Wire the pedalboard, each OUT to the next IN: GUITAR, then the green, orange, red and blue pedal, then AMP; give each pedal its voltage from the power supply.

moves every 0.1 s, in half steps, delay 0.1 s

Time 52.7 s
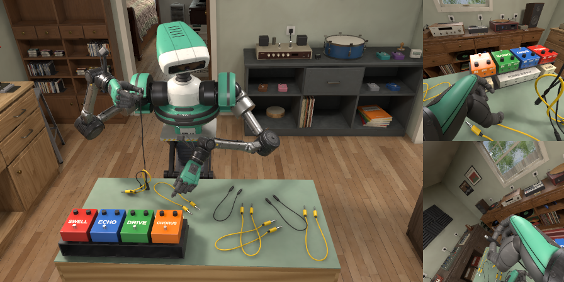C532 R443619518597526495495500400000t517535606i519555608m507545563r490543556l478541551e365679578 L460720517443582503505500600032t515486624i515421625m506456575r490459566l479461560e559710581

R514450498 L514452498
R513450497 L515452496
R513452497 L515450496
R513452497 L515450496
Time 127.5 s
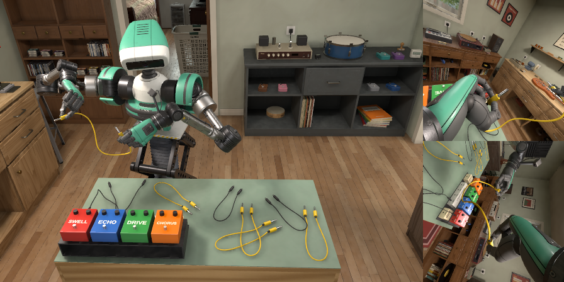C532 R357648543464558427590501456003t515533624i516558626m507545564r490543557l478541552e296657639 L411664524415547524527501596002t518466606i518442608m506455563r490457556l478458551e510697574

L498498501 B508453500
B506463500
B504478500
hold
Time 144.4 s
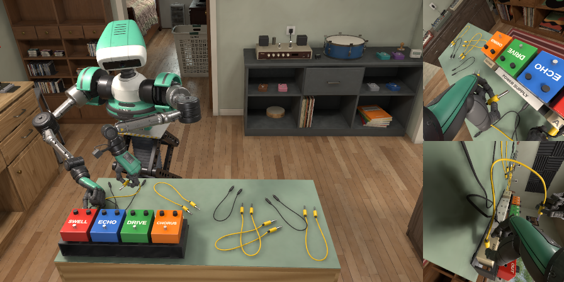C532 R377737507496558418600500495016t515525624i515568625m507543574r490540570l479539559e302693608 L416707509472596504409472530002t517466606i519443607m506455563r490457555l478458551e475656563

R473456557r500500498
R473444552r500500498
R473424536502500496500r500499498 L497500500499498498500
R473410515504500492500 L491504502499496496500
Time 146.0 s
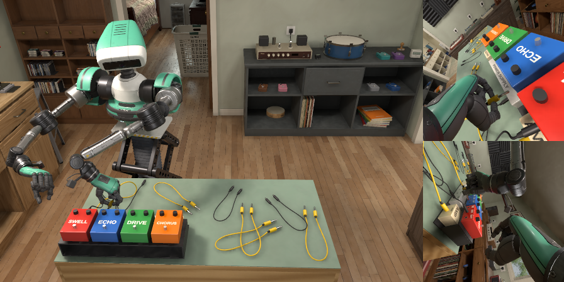C532 R344706491524564427590458492016t515525624i515568625m507543574r490540566l479539560e301690607 L399729504500600498400500510002t517466606i519443607m506455563r490457555l478458551e436661560

hold
L501498502498500501500
hold
Lt502489495i502509496
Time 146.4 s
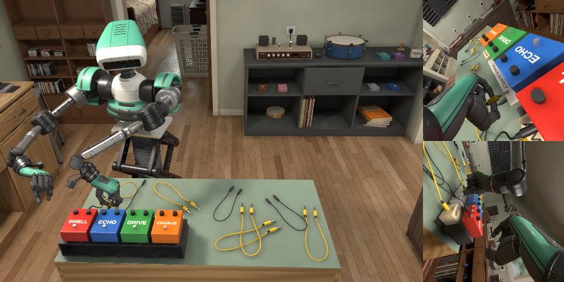C532 R344706491524564427590458492016t515525624i515568625m507543574r490540566l479539560e300690607 L399729504500600497400500510002t517466606i519443607m506455563r490457555l478458551e437661560

L500500500t502488494i502510495
L502498499500496500500t502487493i501512494
L500498497500492500500t502486492
L500498497499490498500
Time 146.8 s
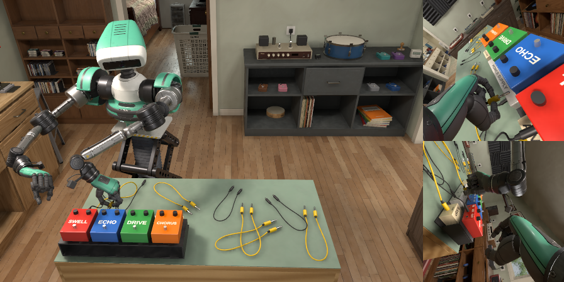C532 R344706491524564427590458492016t515525624i515568625m507543574r490540566l479539560e300690607 L399729504500600497400500508002t517466606i519443608m506455563r490457555l478458551e437661560

L502498499499490498500
hold
hold
L499500496498496501500
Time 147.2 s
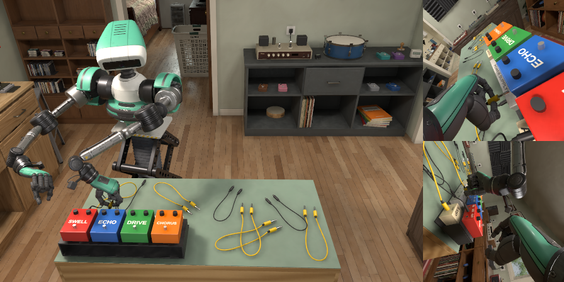C532 R344706491524564427590458492016t515525624i515568625m507543574r490540566l479539560e300690607 L399729503501600497400501502002t517465606i519443608m506455563r490457555l478458551e435662560

L498500494498494501500
L498498491
L498496491
L498498491
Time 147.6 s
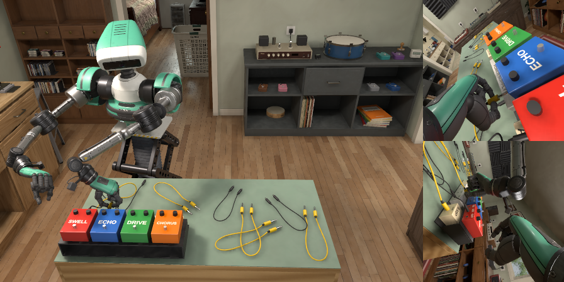C532 R344706491524564427590458492016t515525624i515568625m507543574r490540566l479539560e300690607 L399729501500600496400500500002t517465606i519443608m506455563r490457555l478458551e433664561

L501500492
hold
hold
hold
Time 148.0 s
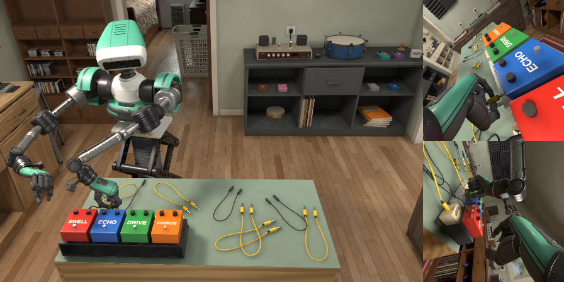C532 R344706491524564427590458492016t515525624i515568625m507543574r490540566l479539560e300690607 L399729500500600496400500500002t517465606i519443608m506455563r490457555l478458551e431664561

L500498500
hold
hold
hold
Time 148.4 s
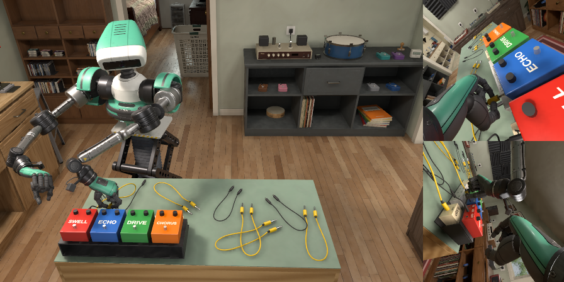C532 R344706491524564427590458492016t515525624i515568625m507543574r490540566l479539560e300690607 L398729500500600496400500500002t517465606i519443608m506455563r490457555l478458551e431664561

hold
hold
hold
hold
L499500493500498500500t503485492i503514492
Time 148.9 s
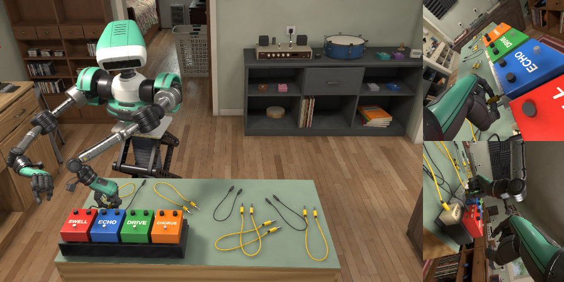C532 R344706491524564427590458492016t515525624i515568625m507543574r490540566l479539560e300690607 L398729500500600496400500500002t517465606i519443608m506455563r490457555l478458551e431664561

L498500486t503484491i503515491
L499500483
L499500480
L498498476
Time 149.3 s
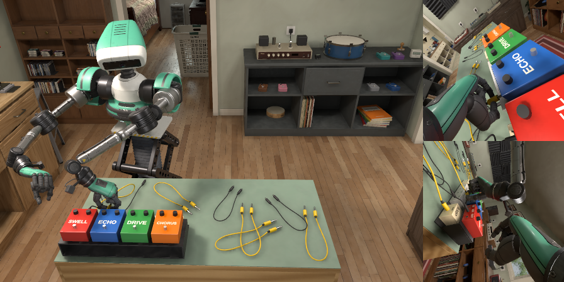C532 R344706491524564427590458492016t515525624i515568625m507543574r490540566l479539560e300690607 L398729498500600496400500499001t517465606i519443608m506455563r490457555l478458551e426667563

R502500499 L501500476
L501500476500500500500
L500500482e429538540
L502498490e454524529
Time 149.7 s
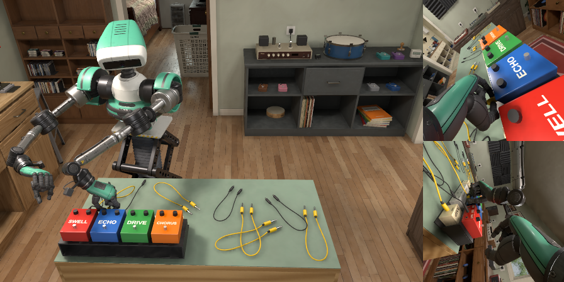C532 R344706491524564427590458492016t515525624i515568625m507543574r490540566l479539560e301690607 L398729494500600497400500499001t516465606i518443608m506455563r490457555l478458551e418671566

L503500495
hold
hold
Lt504486493i503514492e524488485
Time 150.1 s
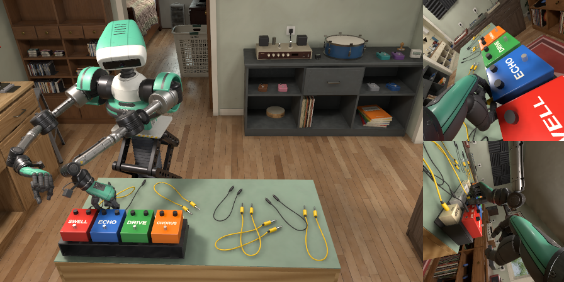C532 R344706491524564427590458492016t515525624i515568625m507543574r490540566l479539560e301690607 L398729494500600497400500499001t516465606i518443608m506455563r490457555l478458551e412674570

L502500499t503491496i502510495
L504500502t501497499i501504499
L503500503t500501500i501500500
L503500503i500499500
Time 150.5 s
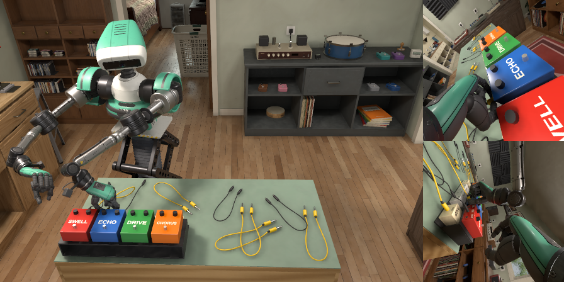C532 R344706491524564427590458492016t515525624i515568625m507543574r490540566l479539560e301690607 L398729494500600496400500499003t516466606i519443609m506455563r490457555l478458551e420670565

L501500504t500499499i500501499
Lt499500499i499500499
Lt499504501i499497499
Lt499508500i498491499m500501505r500501502l500501501
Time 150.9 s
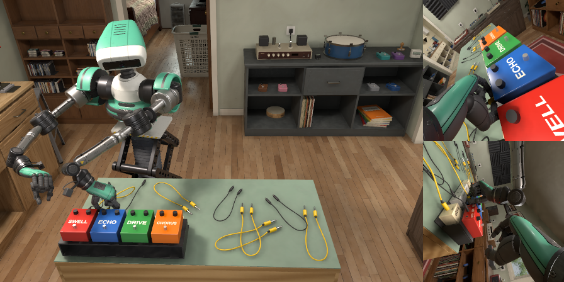C532 R344706490524564427590458492016t515525624i515568625m507543574r490540566l479539560e301690607 L398729494500600497400500499004t517467606i518441608m506455563r490457555l478458551e421670564

Lt500508500m500501506r500502506l501502505
Lt501503500i499496500m500500506r500501504l500502504
R498498501502502499500 L500496500t501498500m500500506r500501506l501502506
R496496508504506499500 L501478502i500501500m500501505r500501505
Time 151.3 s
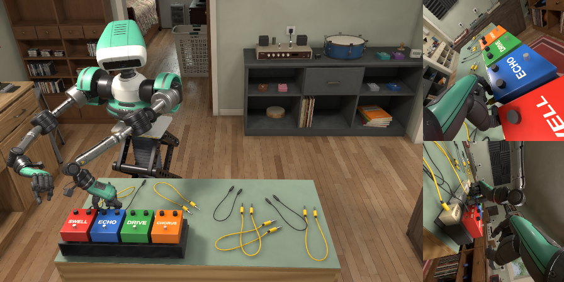C532 R344706491524564427590458492016t515525624i515568625m507543574r490540566l479539560e301690607 L398729495500600497400500499016t516475606i517433608m506456569r490459560l478460555e421670564

R494492518507512502500 L500456503t501498500r500501505l501500504
R489486530511518504500 L500434503r500500502l500500502
R485480541515524503500 L500418503m500500501r500500501
R482474552521532500500 L502402506500508500500
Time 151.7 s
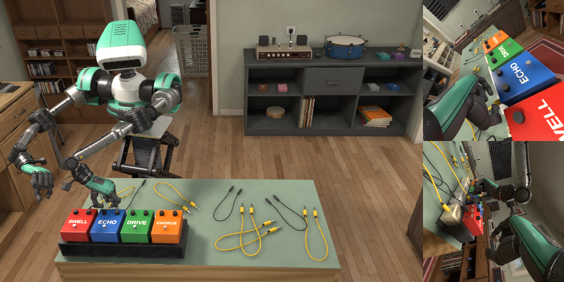C532 R342705495515569429589460480016t515525624i515568625m507543574r490540566l479539560e292686614 L398718495500600497400500499012t517472607i517434608m506457573r490460566l479461560e424663564

R478474561524540498500e440418553 L506398510500520500500
R479474562525540495500e452418549 L516422518499534498500
R483476557523536493500e468438540 L520454527499544498500e599438492
R483480551523534493500e477458535 L523476530499552498500e602442500
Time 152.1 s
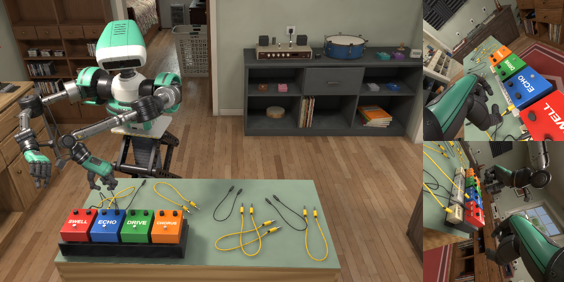C532 R337700506500579438581464454016t515525624i515568625m507543574r490540566l479539560e283673622 L399701497500600496401501513012t518472607i517434608m506457574r490460566l479461560e434652562

R479476549522536492500 L524478535499558498500e601450508
R476478552523536491500 L524480537499560498500e600464512
R476478552522536489500 L522478539499562498500e596474518
R476474552521536488500 L523476536499562498500e593478523
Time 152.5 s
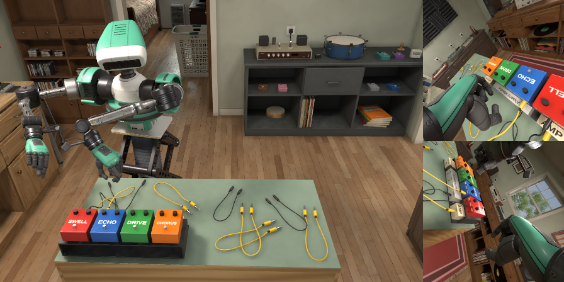C532 R332696518490588453564469430016t515525624i515568625m507543574r490540566l479539560e279666629 L405697504500600494414503551012t518472607i517434608m506457574r490460566l479461560e456642563

R477476553521538488500 L525482536499562498500e594490528
R477474553520536486500 L524478535497560500500e594500530
R479478555518536484500 L524480535497560500500e592514532
R476474552517536483500 L523476533498560501500
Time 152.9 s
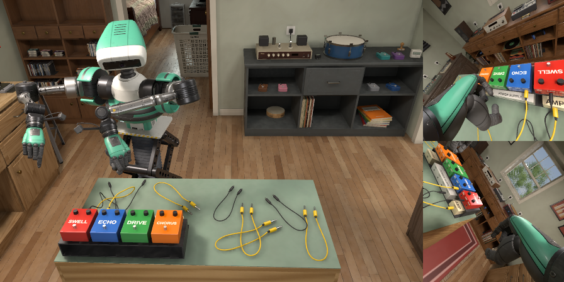C532 R327691531489595471536476410016t515525624i515568625m507543574r490540566l479539560e275662638 L410691512497600492451505587012t518472607i517434608m506457574r490460566l479461560e481640571

R476476552517536483500 L526478533498560501500
R474478553516536481500 L525480536498560501500
R474478553514536480500 L524478537498562501500
R476478552512534480500 L523476536497558503500
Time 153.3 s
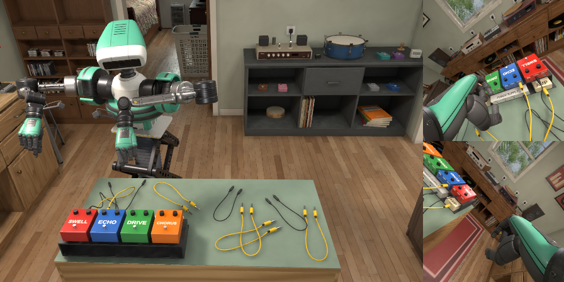C532 R322687542494598482512483402016t515525624i515568625m507543574r490540566l479539560e274661643 L415687518494600493488507599012t518472607i517434608m506457574r490460566l479461560e495644578

R476480549510532481500 L522478532497554503500
R480486541508526485500 L516484525498544501500
R485490531505520488500 L513488518500534500500
R490494519504512492500 L508494509501522502500
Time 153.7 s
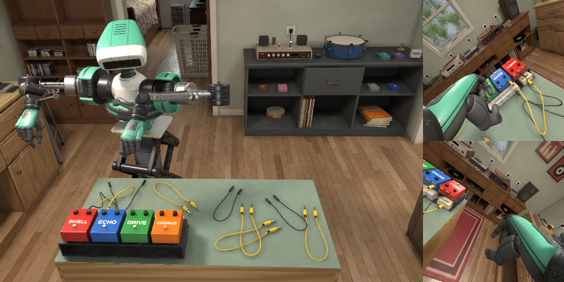C532 R317683553505599489485490402016t515525624i515568625m507543574r490540566l479539560e272660652 L419683526490599494529509595012t518472607i517434608m506457574r490460566l479461560e508653588

L504496502
hold
hold
hold
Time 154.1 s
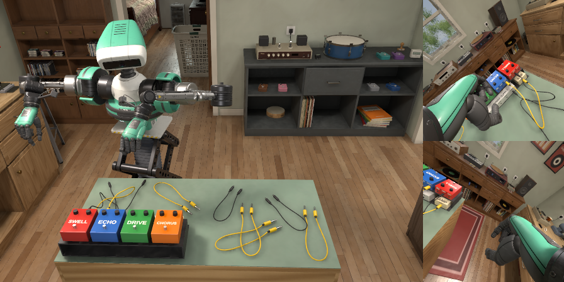C532 R316682554507599490481491402016t515525624i515568625m507543574r490540566l479539560e272661652 L420682526489599495536509593012t518472607i517434608m506457574r490460566l479461560e509653589

Rt500499501i499502501 L501500502
Rt500490502i499512502
Rt500477502i499525501
Rt500469499i500530498
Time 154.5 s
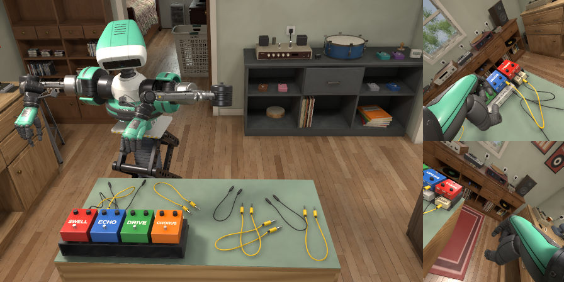C532 R316682554507599490481491402026t515519626i514577627m507543574r490540566l479539560e272660652 L420682526489599495536509593012t518472607i517434608m506457574r490460566l479461560e509653590

Rt500474497i501523496
hold
hold
hold
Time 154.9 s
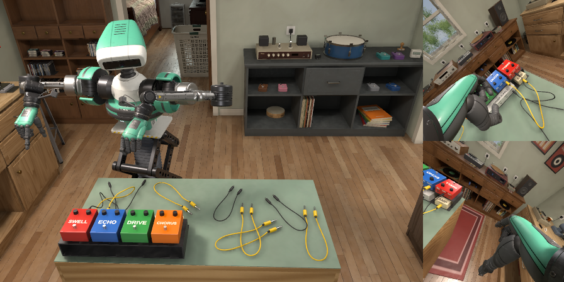C532 R316682554507599490481491402070t515489623i515605624m507543574r490540566l479539560e272660652 L420682526489599495535509593012t518472607i517434608m506457574r490460566l479461560e509653590

hold
Lt500501502i500499503
Lt500508510i498490512
Lt500522517i497475517
Lt499532514i498467511
Lt500531505i500475502
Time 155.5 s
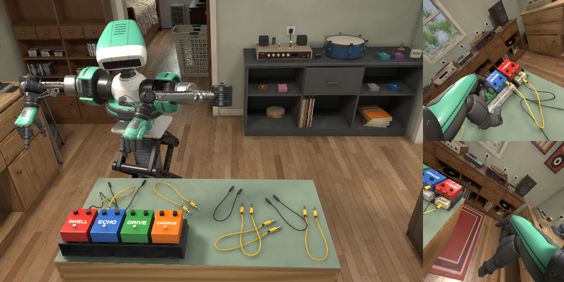C532 R316682554507599490481491402071t515488623i515605624m507543574r490540566l479539560e272660652 L420682526489599495535509593037t518487622i514414624m506457574r490460566l479461560e509653590

Lt498518499i501487498
hold
hold
Lt499501500
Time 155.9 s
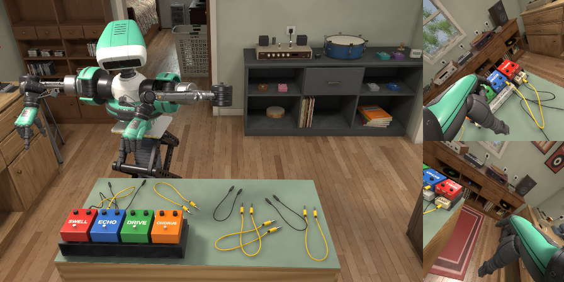C532 R316682554507599490481491402071t515488623i515605624m507543574r490540566l479539560e272660652 L420682526489599495536509593071t516511623i515394623m506456574r490460566l479461560e509653590

hold
B500501501
B498506504
B495515509
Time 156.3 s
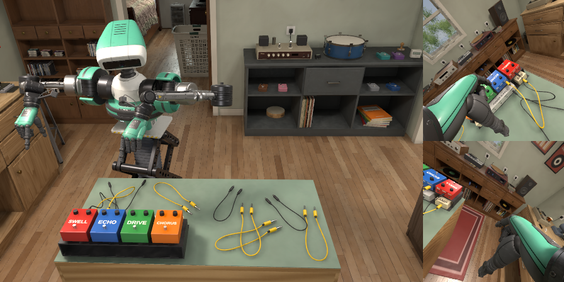C532 R317683554508599490482491402071t515488623i515605624m507543574r490540566l479539560e273660652 L421682526489599495535509593072t515512623i515394623m506456574r490460566l479461560e510653590

B492524514
B490531518
B488538522
R504498502 B486543526
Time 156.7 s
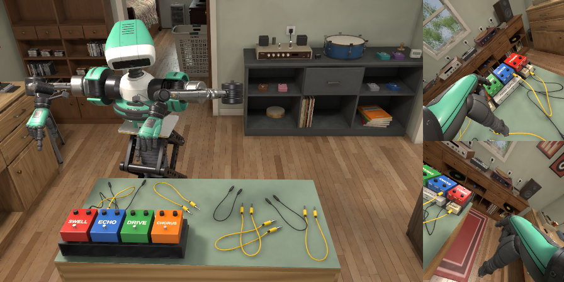C532 R336682550508599490487491401071t515488623i515605624m507543574r490540566l479539560e287661646 L441682528489599494530509595072t515512623i515394623m506456574r490460566l479461560e527653596

B485546528
B484547528
B484548528
B485546528
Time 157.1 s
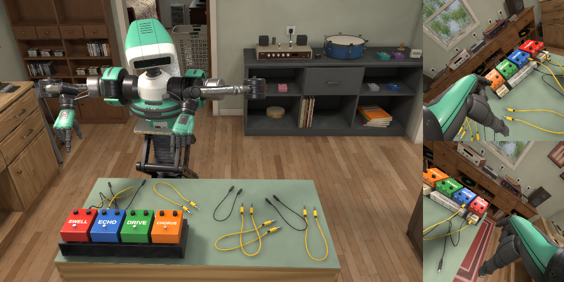C532 R366682547509599491495491401071t515488623i515605624m507543574r490540566l479539560e309661638 L473682533489599493522509597072t515512623i515394623m506456574r490460566l479461560e553653608

B486543526
B488537522
B490531518
B493523514
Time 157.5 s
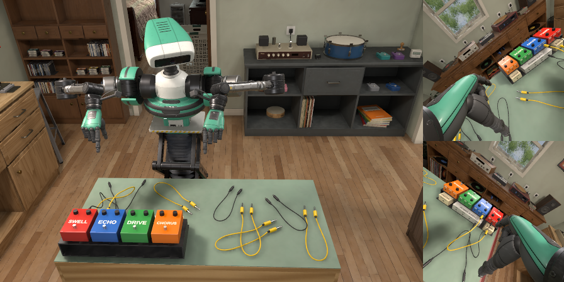C532 R389682546509599491501491400071t515488623i515605624m507543574r490540566l479539560e324660633 L497682539489599493516509598072t515512623i515394623m506456574r490460566l479461560e569653617

B495515509
hold
hold
hold
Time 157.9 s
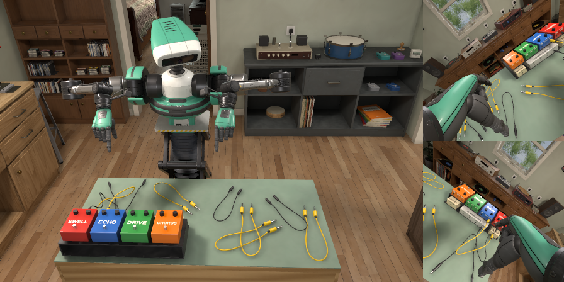C532 R397682546509599491503491400071t515488623i515605624m507543574r490540566l479539560e332660631 L505682541490599492514509599072t515512623i515394623m506456574r490460566l479461560e577653623

hold
hold
hold
hold
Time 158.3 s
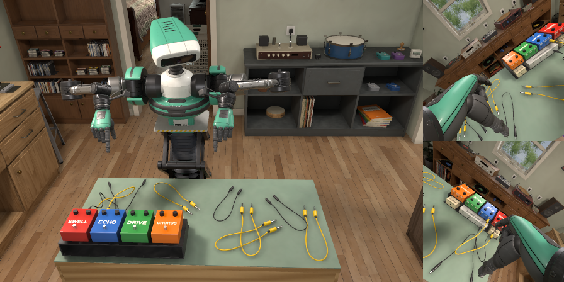C532 R397682546509599491503491400071t515488623i515605624m507543574r490540566l479539560e332661632 L504682541490599493514509599072t515512623i515394623m506456574r490460566l479461560e577653622

hold
R503510503500490500500t501502501i500498501
R512518508500478500500t501507501
R519528513503466500500t500504501i500496501
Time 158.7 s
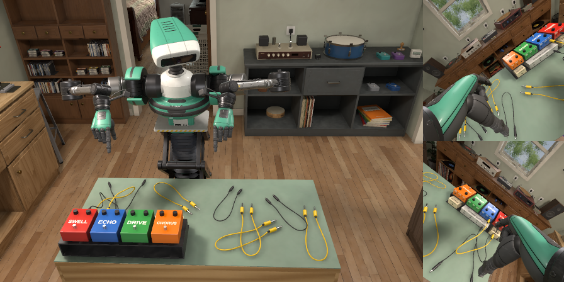C532 R397684546510599492508491401070t515489623i515604624m507543574r490540566l479539560e332661632 L504682541490599493514509599072t515512623i515394623m506456574r490460566l479461560e577653622

R522536513504456502500t500507501i500493501
R526542515503450500500t500510501i500493501
R530546517503444500500t500510500i500492500
R528550518504442502500i500489494
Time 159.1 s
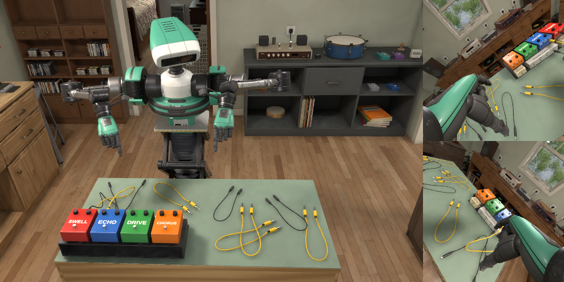C532 R402692550510599498540494409054t515500626i515596626m507543574r490540566l479539560e331663633 L504682541490599493514509599072t515512623i515394623m506456574r490460566l479461560e577653622

R528552518504442502500t500502497i500489490
R531550518504442502500t500506492i501489483
R532550520503442503500t501511484i501490488
R534562521501442502500t500510485i501490494e511512472
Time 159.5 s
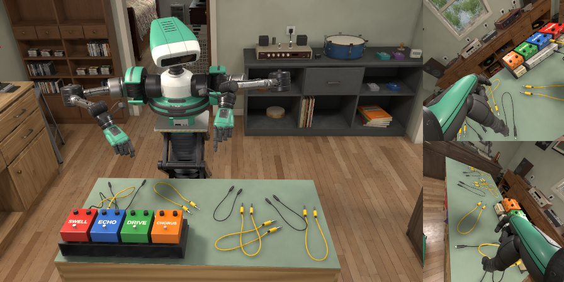C532 R409704554507600505579498438034t516511617i516578609m507543574r490540566l479539560e332668629 L504682541490599493514509599072t515512623i515394623m506456574r490460566l479461560e577653622

R532576522501444502500t500509490i501490499
R530592519501450502500t501510496i501494499
R527606516501460502500t501510499i501494500
R520604512500474503500t500503500i500499500
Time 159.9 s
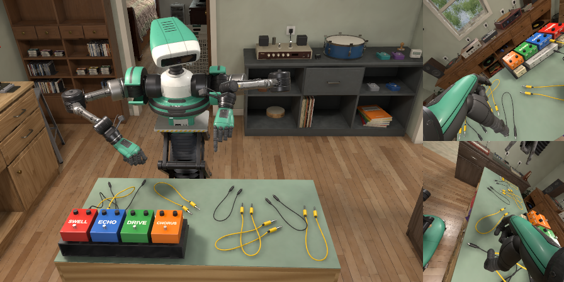C532 R415720558504600508595499468019t517522607i517569608m507543574r490540566l479539560e335671624 L504682541490599493514509599072t515512623i515394623m506456574r490460566l479461560e577653622

R513590510500488503500t500500499i501496498m500500499r500500499l500501499
R508566506500496500500t500498500i500498500m499500500r500501500l500501500
R507544505t501503500r500500501e503510497
R504524502t501504500m500500501r500500501l500500501e502500496
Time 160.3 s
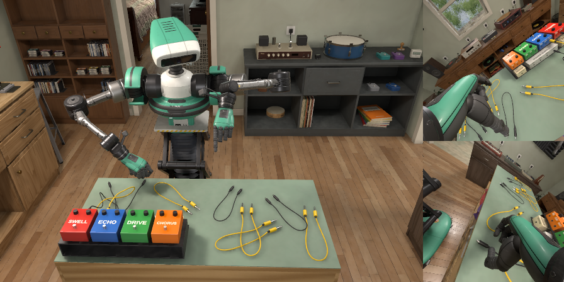C532 R418739560502600509597500476015t517524607i518565608m506543574r490540566l479540559e338678620 L504682541490599493514509599072t515512623i515394623m506456574r490460566l479461560e577653622

hold
Rt500503498i501496498m500500499r500500498l500500499
Rt500501500i500500499m500501500r500500499l501500500
Rt500501500i500501500
